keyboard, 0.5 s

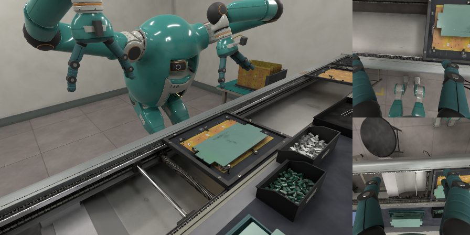R -188 143 497, 0 100 0, 78 0 62, 126, tips 0 -75 146, 12 74 147, -12 74 147. L 212 228 740, 30 92 -24, -76 8 -65, 126, tips 0 75 145, 12 -103 129, -12 -103 129. Camera 484, -1 46 89, 100 3 0

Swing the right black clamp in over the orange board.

L> d19 r6 w26
